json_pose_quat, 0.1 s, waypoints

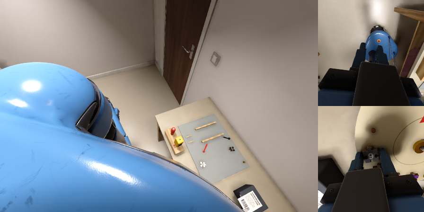R 211 -687 43, 0 0 -100, -63 -78 0, 41. L 219 471 205, 0 0 -100, 64 -77 0, 26. Base. Camera 88 36 947, 45 27 -85, 52 -86 0
{"right": {"position": [0.211, -0.687, 0.043], "rotation": [0.001, 0.943, -0.334, 0.001], "gripper": 0.041}, "left": {"position": [0.219, 0.471, 0.205], "rotation": [0.001, 0.940, 0.341, 0.000], "gripper": 0.026}, "base": [0.000, 0.000, 0.000]}

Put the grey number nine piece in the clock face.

{"right": {"position": [0.210, -0.687, 0.053], "rotation": [0.001, 0.944, -0.331, -0.001]}}
